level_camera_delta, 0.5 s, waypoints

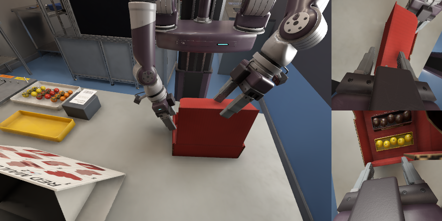R 27 435 419, 41 91 -1, -4 0 -100, 70. L 165 279 327, -47 88 0, -3 -1 100, 57. Base. Camera 527, 0 68 74, 100 0 0

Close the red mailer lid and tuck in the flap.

R500508500500500500501 L504540557499508500498 B500500500
